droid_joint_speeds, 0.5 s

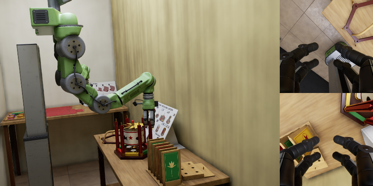R joints -13 -1 36 79 119 150 67, 488 -101 239, 0 1 -100, 43 90 1, 25, tips 18 -20 147, 18 21 147, -18 20 147, -18 -20 147. L joints 70 -17 79 45 127 139 -168, 224 592 287, -1 0 -100, 71 -71 0, 30, tips 18 23 147, 18 -23 147, -18 -23 147, -18 23 147. Torso joints 841. Base. Camera -19 -1558 642, 30 94 -14, 95 -31 -6

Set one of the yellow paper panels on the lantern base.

[0.37, -0.19, 0.01, 0.03, 0.25, -0.32, -0.91, 0.80, 0.000, 0.000, 0.000, 0.000, 0.000, 0.000, 0.000, 0.000, 0.000, 0.000, 0.000, 0.000, 0.00, 0.01, -0.01, 0.00, 0.00, 0.00, 0.00, 0.76, 0.000, 0.000, 0.000, 0.000, 0.000, 0.000, 0.000, 0.000, 0.000, 0.000, 0.000, 0.000, 0.000, 0.000, 0.000, 0.000]
